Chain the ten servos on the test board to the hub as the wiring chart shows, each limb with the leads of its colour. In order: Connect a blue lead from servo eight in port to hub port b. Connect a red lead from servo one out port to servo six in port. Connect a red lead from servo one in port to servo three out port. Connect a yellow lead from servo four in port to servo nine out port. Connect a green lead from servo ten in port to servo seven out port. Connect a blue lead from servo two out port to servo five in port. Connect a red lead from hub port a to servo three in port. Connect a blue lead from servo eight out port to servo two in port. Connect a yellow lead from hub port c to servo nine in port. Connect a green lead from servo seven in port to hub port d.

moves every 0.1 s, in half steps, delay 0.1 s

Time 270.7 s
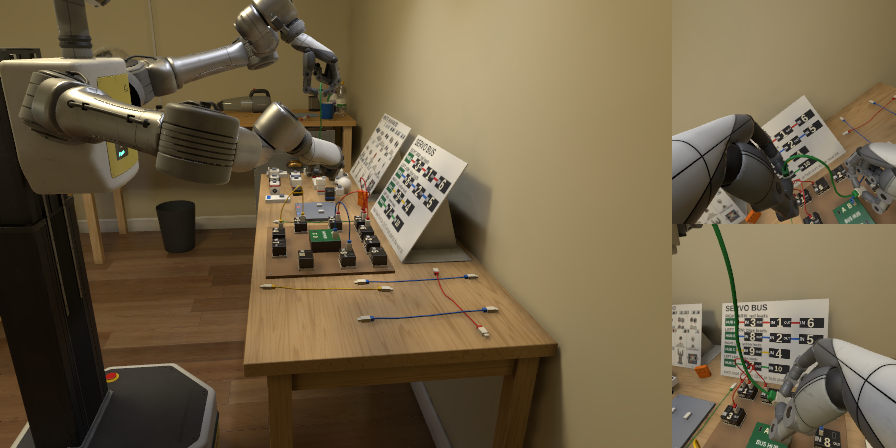C520 R494573538491575565599501513000t518540622i520563623m507548568r489547560e453531415 L492526554500600500401500487000t518461622i519437623m507452568r489454560e441500634

R498498502498500500500i499500499 Lt502474487
R497496494494500499500 Lt502474487
R498492488486500498500t500498500i500501500 Lt502474487
R494490481478500497500t499493500i500506500m500499502r500499502 Lt502474487
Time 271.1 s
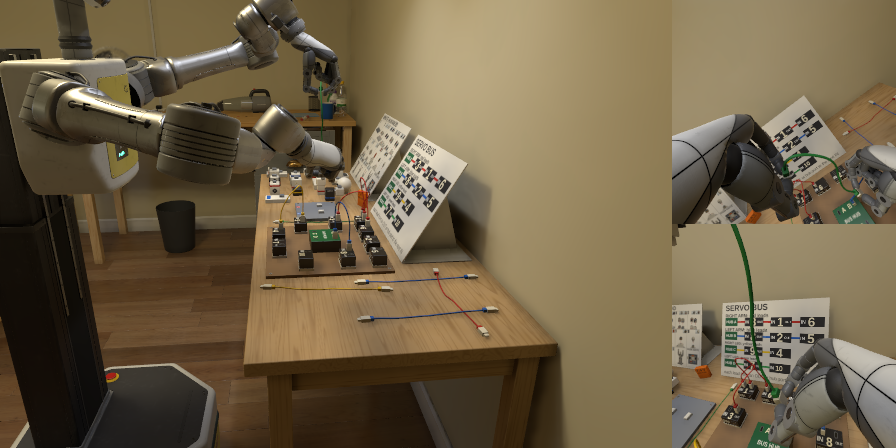C520 R494573538491576565599500513003t518538622i519565623m507548568r489547560e454530415 L492526554500600500401500487000t518461622i519437623m507452568r489454560e441500633

R493488479472500496500t498488500i499511500m500499506r500497506 L496498501t502474487
R493488477470498496500t499492500i499507500m500500506r500497507 Lt502474487
R495490479472498496500m500500507r500498507 Lt502474487i505525484
R496490485480500497500m500500506r500500505 Lt502474487
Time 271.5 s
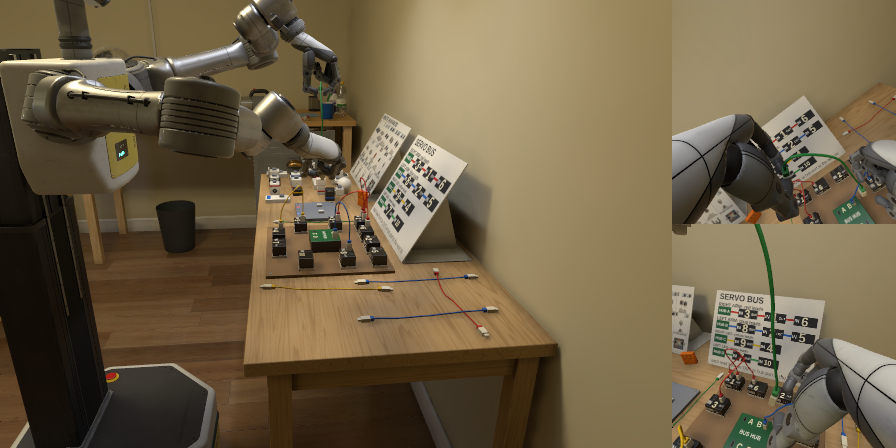C520 R493572533493586551599500513017t516528622i518574623m507548573r489544566e455521416 L492526554500600500401500487000t518461622i519437623m507452568r489454560e441500634

R497494492486500498500i500499501m500499505r500500503 Lt502474487
R499496496 Lt502474488
Rm500500501r500500501 Lt502474488
Lt502474488
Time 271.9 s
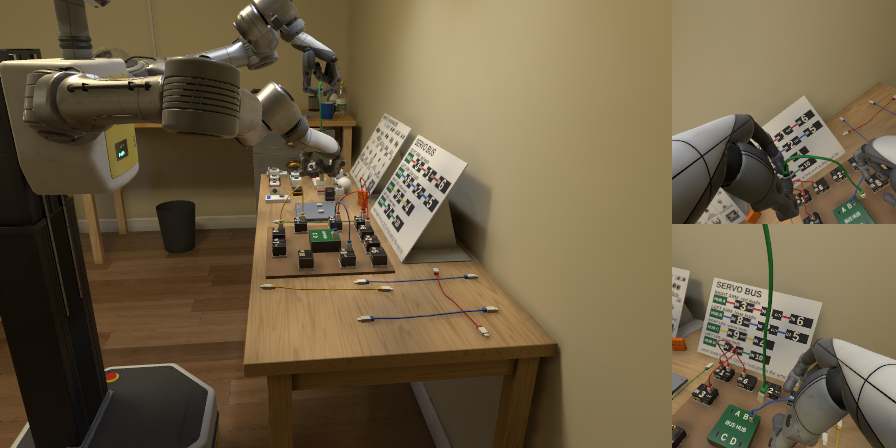C520 R493571530494591542599500513016t516528622i518574624m507547580r489544571e455516418 L492526554500600500401500487000t518460622i520438623m507452568r489454560e441500634

Lt502474488
Lt502474488
Lt502474488
R498498502 Lt502475488
